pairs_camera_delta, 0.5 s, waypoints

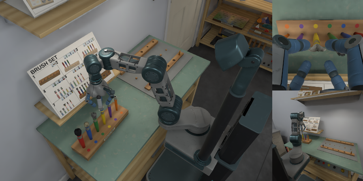R -186 69 1186, 3 71 71, -98 15 -11, 48, tips 0 -33 157, 33 0 157, 0 33 158, -33 0 157. Base. Camera 1184, 0 -65 -76

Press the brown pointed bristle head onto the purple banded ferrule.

position x=+24 y=-14 z=+12 rotation rx=+0.3 ry=+0.0 rz=+0.0 grip=-18 thumb thumb_x=+0 thumb_y=+10 thumb_z=-3 index index_x=-14 index_y=+0 index_z=-4 middle middle_x=+0 middle_y=-15 middle_z=-5 ring ring_x=+13 ring_y=+0 ring_z=-4 | base forward=+0 left=+0 turn_left=+0.0
